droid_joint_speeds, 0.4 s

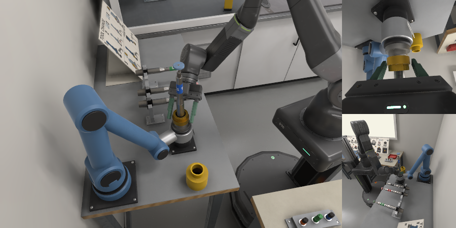R joints 44 51 98 -115 -64 35, 545 -182 160, 49 65 -57, -80 60 0, 69. Torso joints 500. Camera 728 299 758, -20 -64 -75, -93 36 -6

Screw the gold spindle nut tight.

[-0.02, 0.18, -0.51, -0.62, -0.55, 0.02, 0.73, 0.000]
